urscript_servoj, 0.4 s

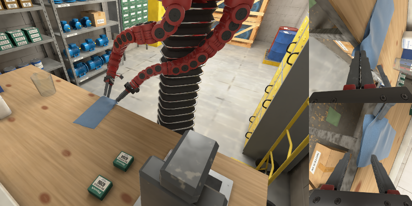R joints 112 25 16 -9 48 -28 -60, -26 -588 902, 74 -28 -61, 57 -22 79, 50. L joints -102 13 -1 11 -33 -12 -49, 53 -510 909, 15 -77 -62, 11 -61 79, 2. Torso joints 849. Camera 976 -476 1583, -77 19 -62, 22 98 2
servoj([1.9525, 0.4423, 0.2835, -0.1612, 0.8414, -0.4865, -1.0411]) # right
rq_move(96) # right
servoj([-1.7720, 0.2202, -0.0124, 0.1927, -0.5777, -0.2140, -0.8501]) # left
rq_move(249) # left
set_torso([0.849])

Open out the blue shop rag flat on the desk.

servoj([1.9234, 0.4642, 0.2826, -0.1977, 0.8706, -0.4507, -1.0691]) # right
rq_move(137) # right
rq_move(246) # left
